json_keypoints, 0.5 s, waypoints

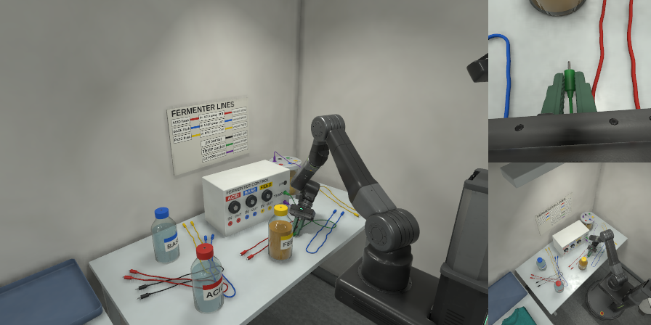R 486 -65 778, -16 69 -71, 98 22 0, 12. Base. Camera -230 879 1537, 70 -63 -33, -67 -74 -3
{"arm": {"points": [504.9, -148.2, 862.5, 470.5, -68.9, 777.7, 502.1, -61.9, 777.6]}, "base": [0.0, 0.0, 0.000]}

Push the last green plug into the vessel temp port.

{"arm": {"points": [494.3, -159.9, 1014.6, 470.9, -98.5, 913.7, 490.3, -92.5, 914.9]}, "base": [-0.1, 0.0, 0.000]}
